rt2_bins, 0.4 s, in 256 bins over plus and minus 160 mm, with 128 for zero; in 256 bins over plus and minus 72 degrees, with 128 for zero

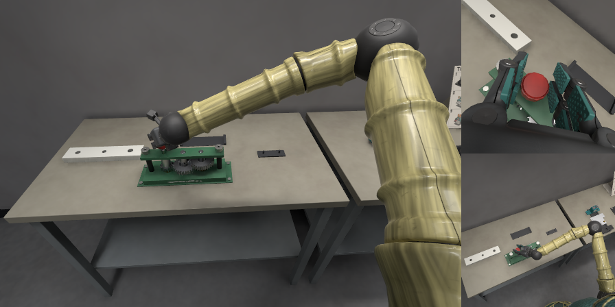R 812 57 174, 74 28 -62, 35 -94 0, 41. Base. Head -14 40. Camera 132 -22 647, 74 -19 -65, -25 -97 0

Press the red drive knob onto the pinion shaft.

0 128 128 116 129 128 128 252 128 128 128 128 128
